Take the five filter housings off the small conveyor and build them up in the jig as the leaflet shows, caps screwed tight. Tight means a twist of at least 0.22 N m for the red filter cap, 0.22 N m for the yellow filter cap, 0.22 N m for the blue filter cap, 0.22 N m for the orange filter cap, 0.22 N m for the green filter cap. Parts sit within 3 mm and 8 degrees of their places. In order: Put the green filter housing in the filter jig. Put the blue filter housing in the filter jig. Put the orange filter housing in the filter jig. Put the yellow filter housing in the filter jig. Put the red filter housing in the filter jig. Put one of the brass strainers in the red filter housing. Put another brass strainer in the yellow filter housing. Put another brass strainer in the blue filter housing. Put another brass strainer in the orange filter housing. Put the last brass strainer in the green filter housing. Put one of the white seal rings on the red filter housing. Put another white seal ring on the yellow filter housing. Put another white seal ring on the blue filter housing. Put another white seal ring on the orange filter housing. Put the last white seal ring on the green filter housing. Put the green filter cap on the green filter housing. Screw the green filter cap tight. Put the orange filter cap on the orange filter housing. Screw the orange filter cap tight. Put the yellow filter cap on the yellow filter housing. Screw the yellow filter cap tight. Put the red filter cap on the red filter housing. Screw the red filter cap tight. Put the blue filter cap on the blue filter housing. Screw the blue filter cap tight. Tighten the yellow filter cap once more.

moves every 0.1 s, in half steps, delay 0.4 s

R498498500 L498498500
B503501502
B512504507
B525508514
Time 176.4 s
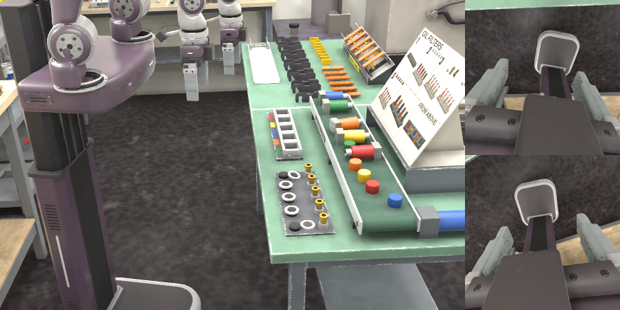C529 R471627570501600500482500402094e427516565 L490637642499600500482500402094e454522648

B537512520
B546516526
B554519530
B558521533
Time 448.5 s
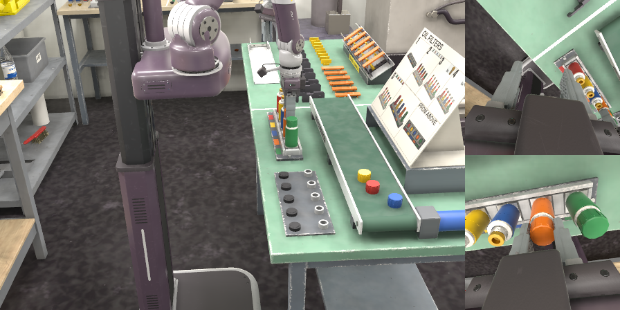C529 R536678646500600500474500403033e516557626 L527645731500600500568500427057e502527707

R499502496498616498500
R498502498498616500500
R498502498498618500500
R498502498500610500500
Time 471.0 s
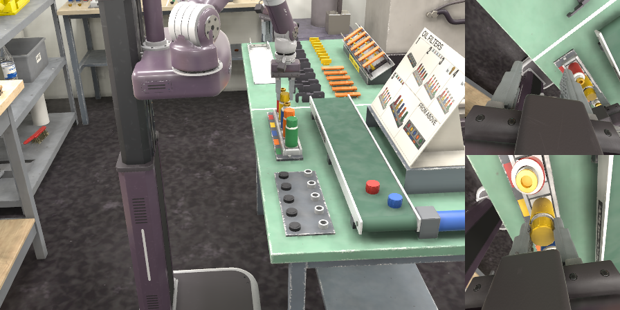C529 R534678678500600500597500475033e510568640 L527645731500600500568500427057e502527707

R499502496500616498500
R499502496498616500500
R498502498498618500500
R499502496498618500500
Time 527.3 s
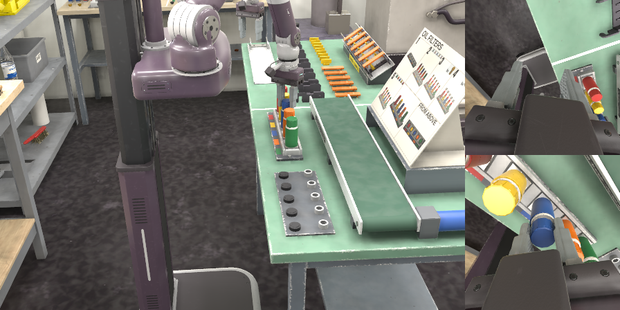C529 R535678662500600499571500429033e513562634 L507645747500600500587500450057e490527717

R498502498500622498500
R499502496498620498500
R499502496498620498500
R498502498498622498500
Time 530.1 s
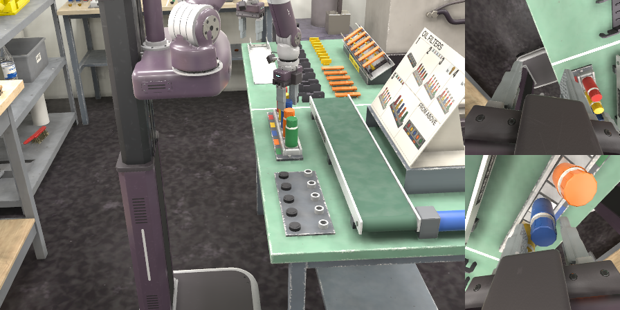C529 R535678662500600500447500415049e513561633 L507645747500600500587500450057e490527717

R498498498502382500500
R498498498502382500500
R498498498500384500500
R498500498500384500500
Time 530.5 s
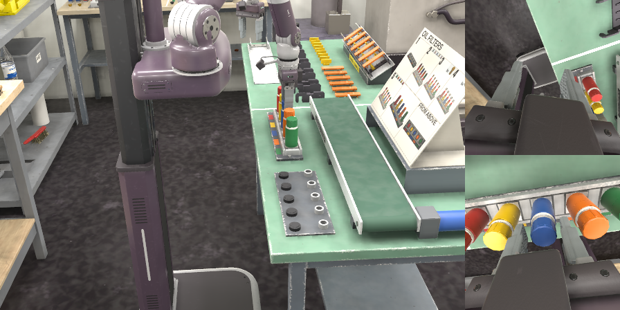C529 R535678662500600499529499404049e513561634 L507645747500600500587500450057e490527717

R498498498500384502500
R498498498500384502500
R498498498502384500500
R498498498502382500500
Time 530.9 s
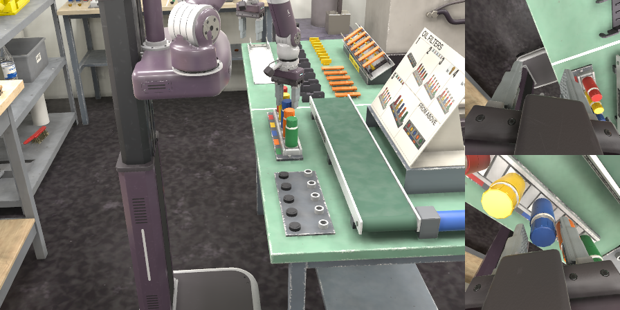C529 R535678662500600500591500459049e512561633 L507645747500600500587500450057e490527717

R498498498502382500500
R498498498500384500500
R498498498500392500460
R498498498500430500460
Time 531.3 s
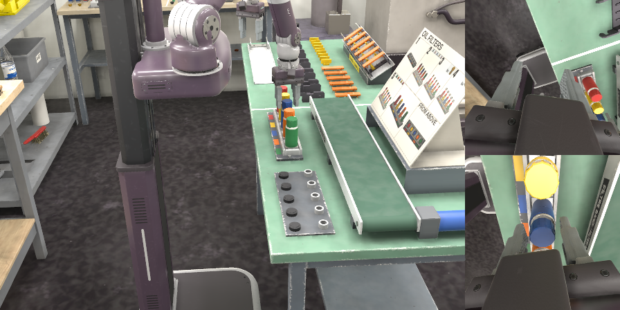C529 R535678662500600500591500543049e513561633 L507645747500600500587500450057e490527717

R498500498500474500460
hold
R498500498500508500500
R498500498500548500500
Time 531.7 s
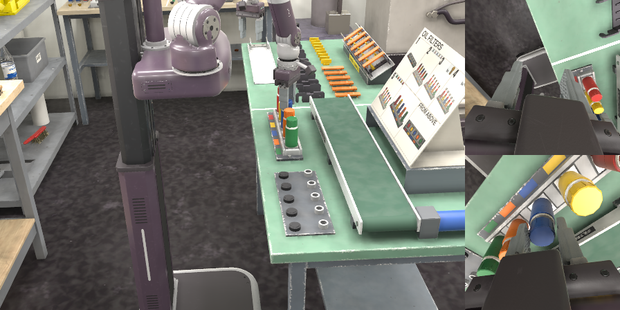C529 R535678662500600500538500592033e513561633 L507645747500600500587500450057e490527717

R498500498500592500500
R498500498500614500500
R498500498500616498500
R498500500498616500500
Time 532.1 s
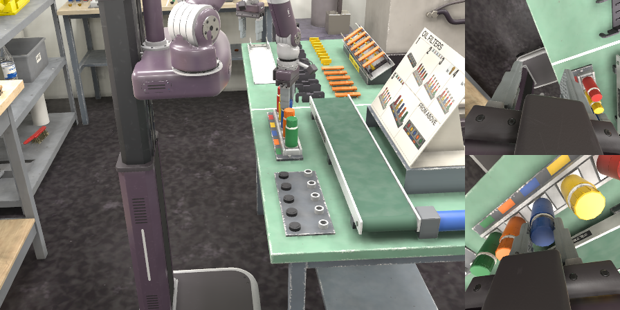C529 R535678662500600500550500586033e513561633 L507645747500600500587500450057e490527717

R500502500498616500500
R500502498500616500500
R498502498500618498500
R498502498500618498500
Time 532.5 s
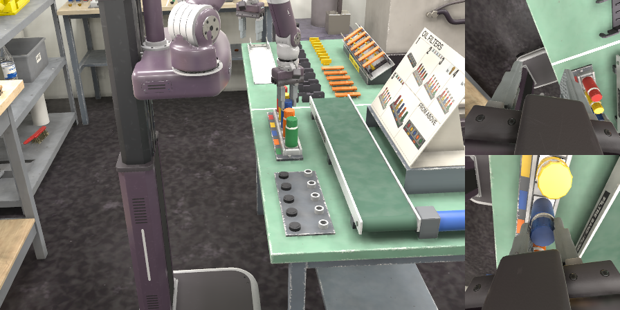C529 R535678662500600500600500509033e513561633 L507645747500600500587500450057e490527717

R500502498500616500500
R500502498500616500500
R500502498498618500500
R498502498498618498500
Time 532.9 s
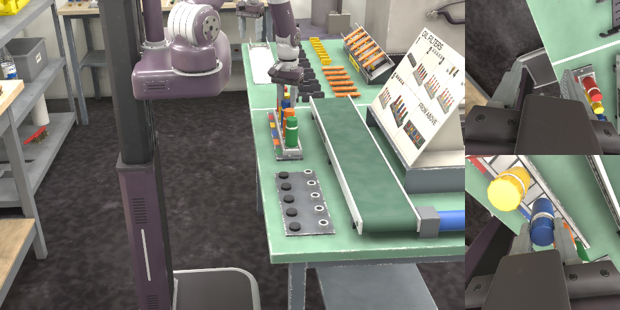C529 R535678662500600500572500431033e512561633 L507645747500600500587500450057e490527717

R498502498498616498500
R498502498500616500500
R500502498500616500500
R498502498500618500500
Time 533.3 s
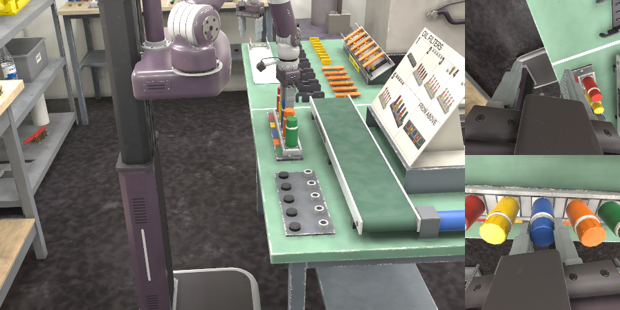C529 R535678662500600500506500400033e513561634 L507645747500600500587500450057e490527717

R498502498498618500500
R498502498498618500500
R498502498500616500500
R498502498500616500500
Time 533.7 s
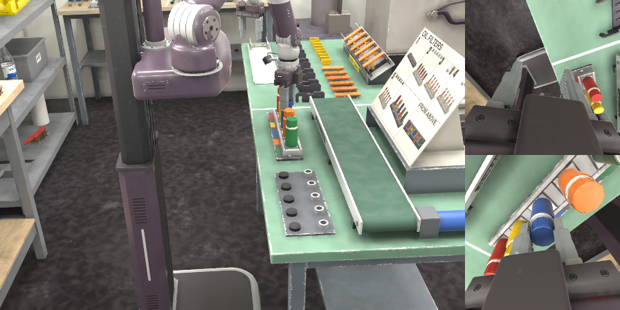C529 R535678662500600500429500430033e513561633 L507645747500600500587500450057e490527717

R498502498500610500500
R498502498498570500500
R498502498500526500500
R498502498500504500500
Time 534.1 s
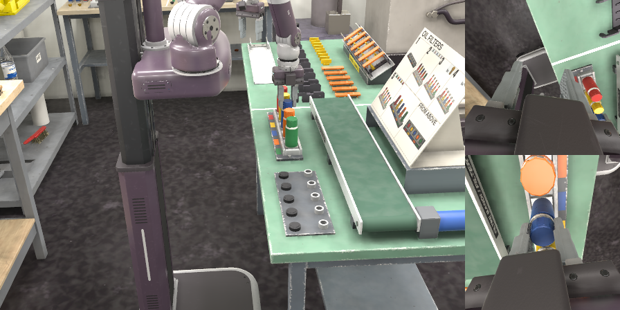C529 R535678662500600500400500508033e513561633 L507645747500600500587500450057e490527717

hold
hold
R498502498500498500516
hold
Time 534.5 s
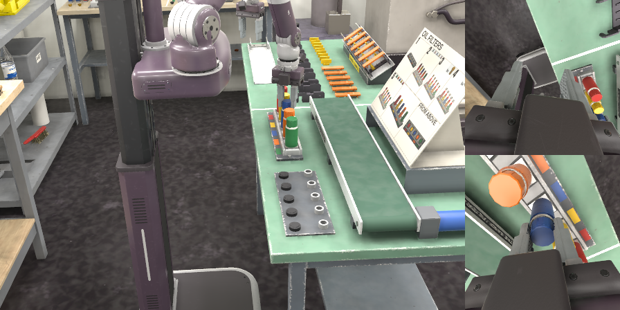C529 R535678662500600500408500539033e513561633 L507645747500600500587500450057e490527717

hold
hold
R498498498500492500500
R498498498500452500500
R498496498500410500500
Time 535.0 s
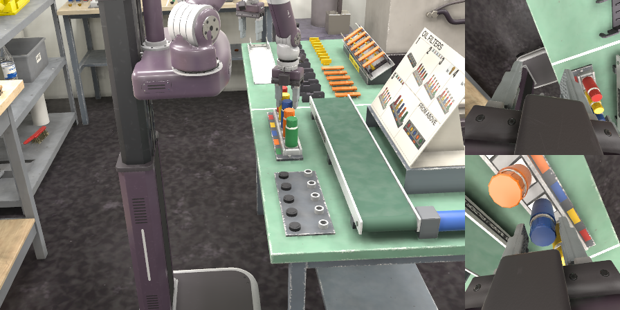C529 R535679662500600500408500538049e513562634 L507645747500600500587500450057e490527717

R498496500502388502500
R498498500502384502500
R498498498502382500500
R499498496500382500500
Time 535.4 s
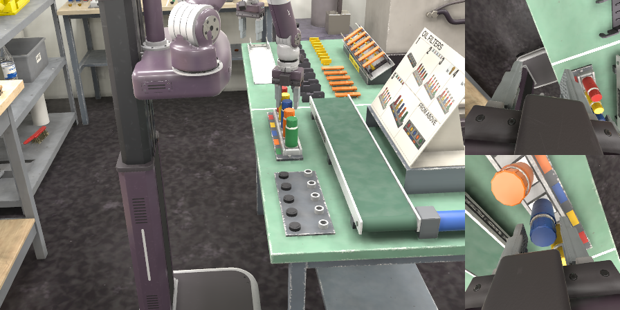C529 R535678662500600500401500516049e513562634 L507645747500600500587500450057e490527717

R498498498500384500500
R498498498500384502500
R498498498502384502500
R498498498502384502500
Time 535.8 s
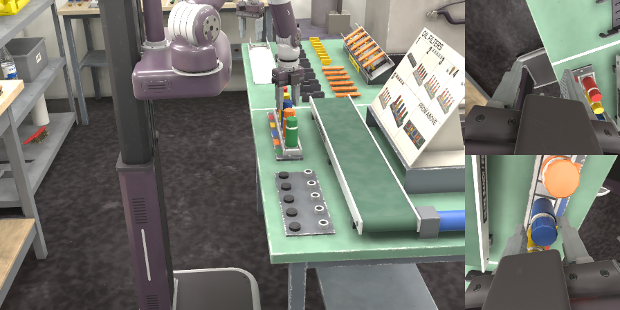C529 R535678662500600500423500436049e513562634 L507645747500600500587500450057e490527717

R498498498500384500500
R498498498500382500500
R498498498502382500500
R498498498502384500500
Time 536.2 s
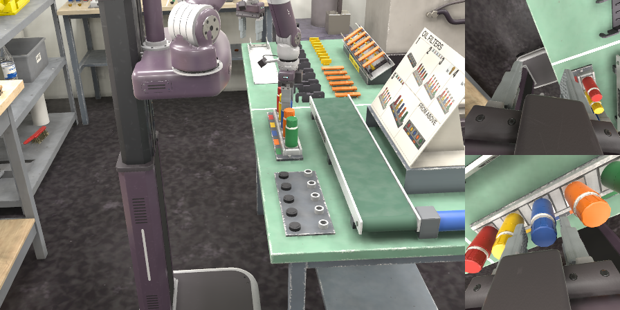C529 R535678662500600500497500400049e513562633 L507645747500600500587500450057e490527717

R498498498500384500500
R498498498500384500500
R498498498500384502500
R498498498500384502500
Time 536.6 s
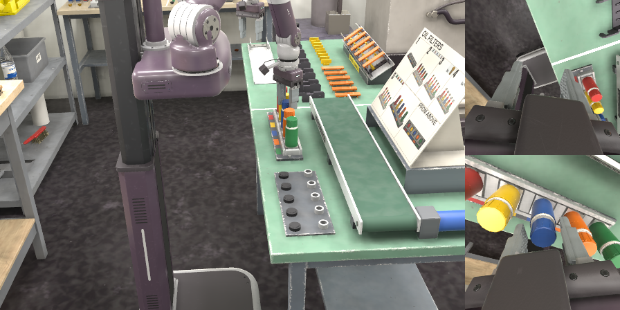C529 R535678662500600500574500433049e513561633 L507645747500600500587500450057e490527717

R498500498502382500500
R496500497502382500500
R496498497502384500500
R498498500500392500460
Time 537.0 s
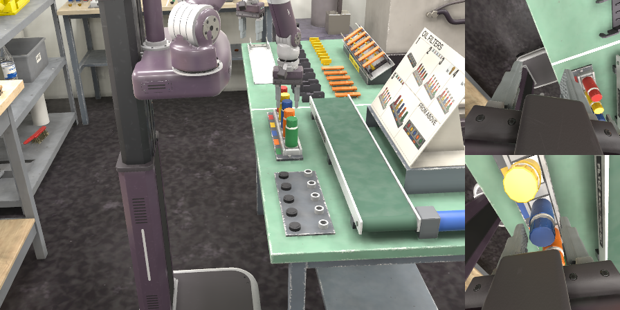C529 R535678662500600500599500512049e513562634 L507645747500600500587500450057e490527717

R498498498500430500460
R498498498500474500466
hold
R498498498500508500500
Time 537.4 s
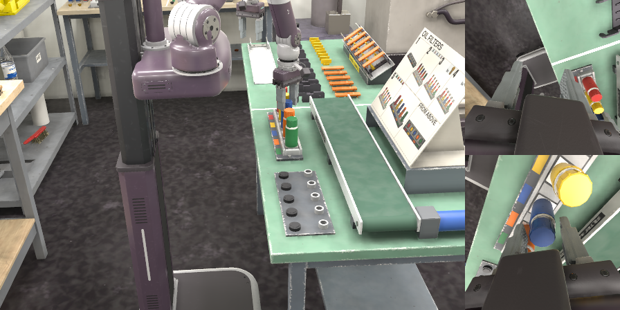C529 R535678662500600500557500582048e513562634 L507645747500600500587500450057e490527717

R498498498500548500500
R498498498500592498500
R498500498500612498500
R500500498498616500500
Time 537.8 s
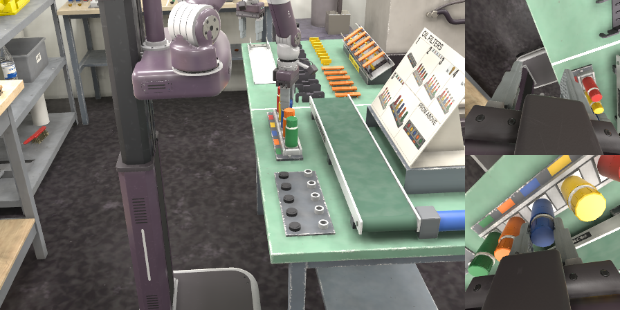C529 R535678662500600500539500592033e513562634 L507645747500600500587500450057e490527717

R500500498498618500500
R498500498500618500500
R498500498500616498500
R498500500500616498500
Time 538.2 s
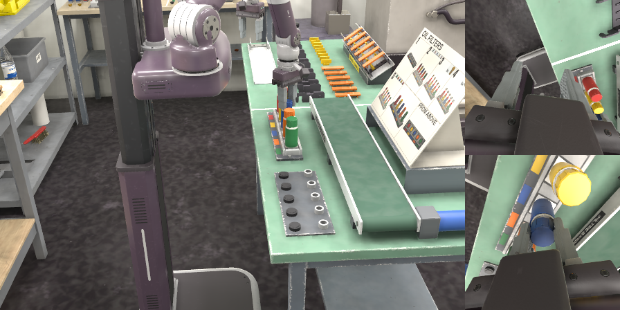C529 R535678662500600500591500541033e513562634 L507645747500600500587500450057e490527717

R498500500498616500500
R500500498500618500500
R500500498500618498500
R498500498500616498500
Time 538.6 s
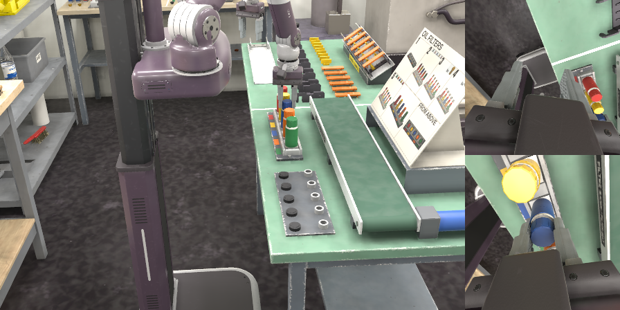C529 R535678662500600500595500467033e513562634 L507645747500600500587500450057e490527717

R498500498500616498500
R498500498500618500500
R498500498500618500500
R498500498500616500500
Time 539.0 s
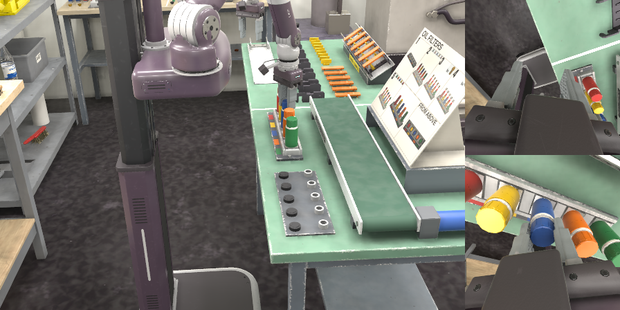C529 R535678662500600500527500404033e513562634 L507645747500600500587500450057e490527717

R498500498498616500500
R498500498498618500500
R498500498498618498500
R498500498500616498500
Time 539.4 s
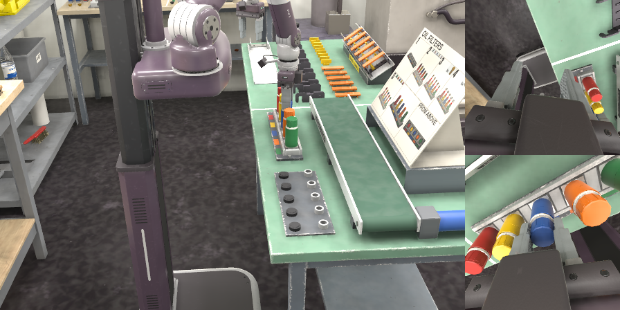C529 R535678662500600500445500416033e513562634 L507645747500600500587500450057e490527717

R498500498500616500500
R498500498500610500500
R498500498500570500500
R498500500500526500500
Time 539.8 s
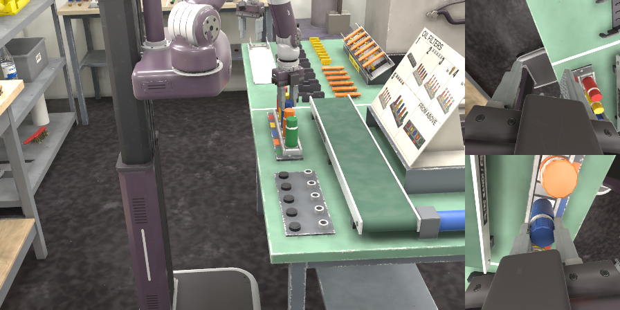C529 R535678662500600500403500477033e513562634 L507645747500600500587500450057e490527717

hold
hold
R498500498500498500516
hold
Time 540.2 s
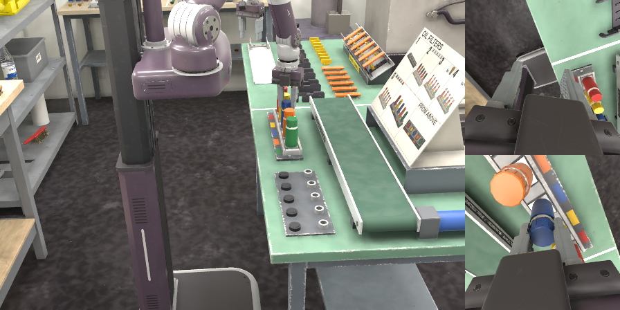C529 R535678662500600500408500539033e513562633 L507645747500600500587500450057e490527717

hold
hold
R498498498500492500500
R498498498500454500500
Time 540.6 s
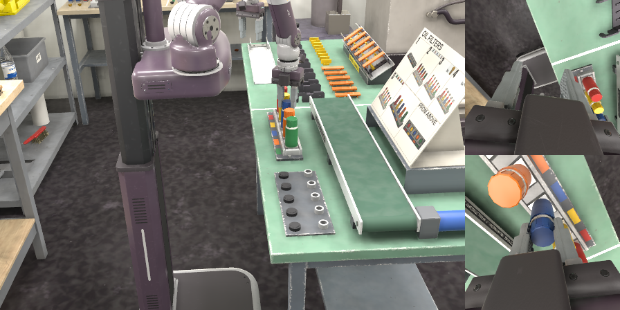C529 R535679662500600500408500538049e513562634 L507645747500600500587500450057e490527717

R498498498502410500500
R498498498502388500500
R498498498502384502500
R498498500500382502500
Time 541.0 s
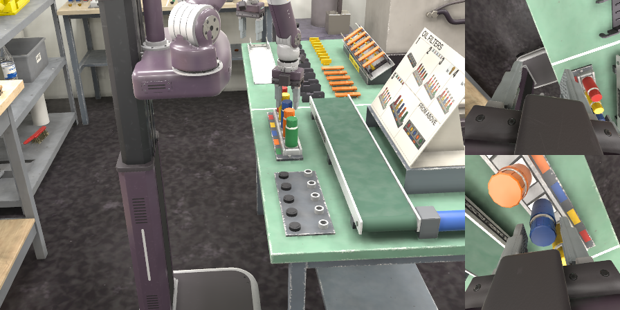C529 R535679662500600500405500533049e513562634 L507645747500600500587500450057e490527717

R498496498500382500500
R498496498502384500500
R498498498502384502500
R498498498500384502500
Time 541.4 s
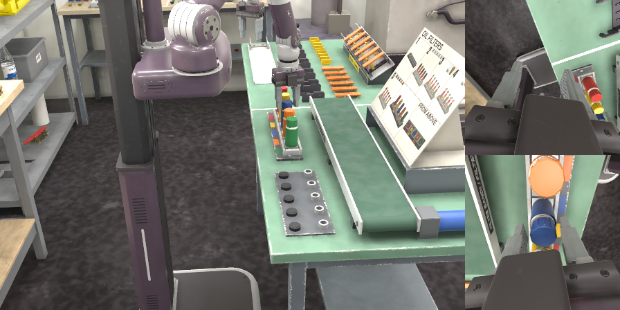C529 R535679662500600500411500455049e513562634 L507645747500600500587500450057e490527717

R498498498500382500500
R498498498502382500500
R498498498502384500500
R498498498500384500500
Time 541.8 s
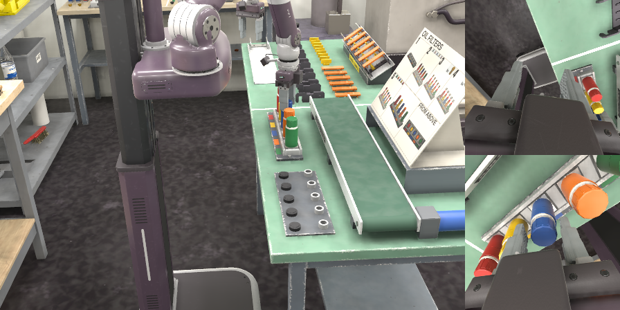C529 R535678662500600500476500403049e513562634 L507645747500600500587500450057e490527717

R498498498500384500500
R498500498500384502500
R498498498500384502500
R498498498502382500500
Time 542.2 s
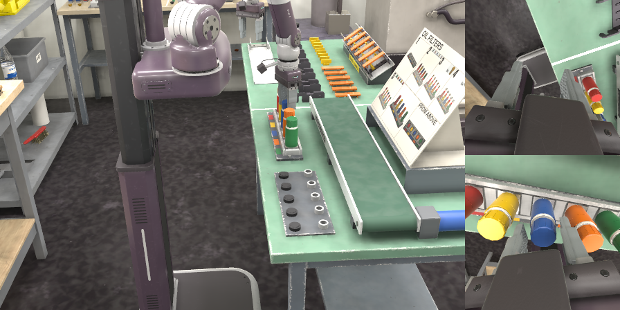C529 R535678662500600500558500418049e513562634 L507645747500600500587500450057e490527717

R498498498502382500500
R498498498500384500500
R498498500500384500500
R498498498502384500500
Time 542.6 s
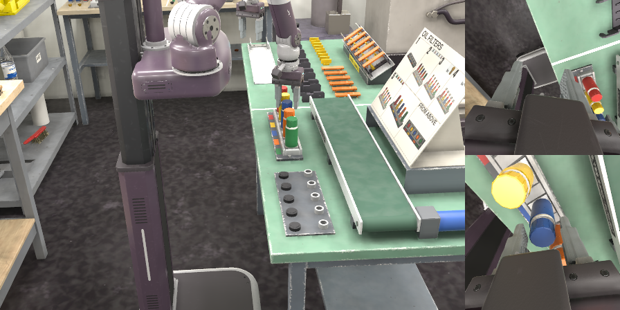C529 R535678662500600500600500501049e513562633 L507645747500600500587500450057e490527717

R498498498502392500460
R498498498500430500460
R498498498500474500467
R498500498500496500500
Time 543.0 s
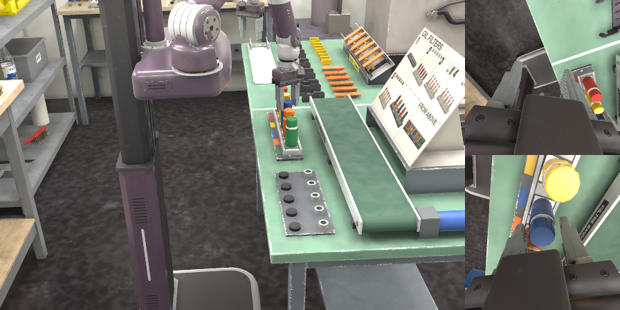C529 R535678663500600500572500569049e513562634 L507645747500600500587500450057e490527717

R498500498500508500500
R498500498500548500500
R498500498500592500500
R498500498500614500500
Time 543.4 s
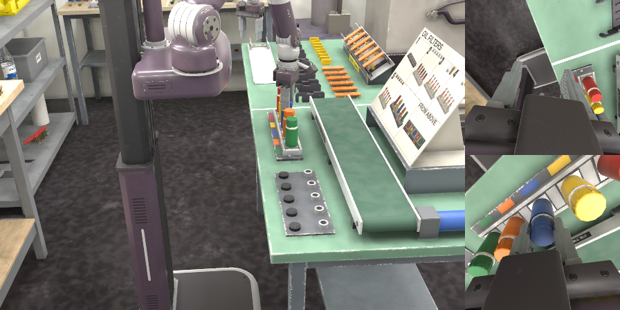C529 R535678662500600500538500592033e513562633 L507645747500600500587500450057e490527717

R498500500498616500500
R498500500498616500500
R498502498500616500500
R498502498500616500500
